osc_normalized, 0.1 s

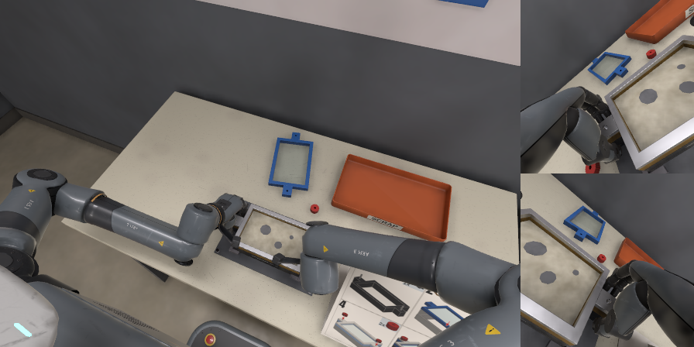R 442 -177 917, 0 0 -100, 100 -2 0, 47, tips 17 15 123, 26 78 124, 6 79 124, -13 40 66. L 444 65 917, 0 0 -100, -100 2 0, 46, tips 16 -15 124, 26 -78 124, 6 -78 125, -13 -40 67. Base. Camera 156 -164 1699, 50 24 -83, 39 -92 -3

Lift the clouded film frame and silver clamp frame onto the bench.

[0.000, 0.000, 0.000, 0.000, 0.000, 0.000, 0.10, 0.000, 0.018, 0.000, 0.001, -0.013, 0.000, 0.000, -0.012, 0.000, 0.000, 0.000, 0.000, 0.000, 0.000, 0.000, 0.000, 0.000, 0.000, 0.11, 0.000, -0.018, 0.000, -0.001, 0.014, 0.000, 0.000, 0.022, 0.000, 0.000, 0.000, 0.000, 0.000, 0.000, 0.000]
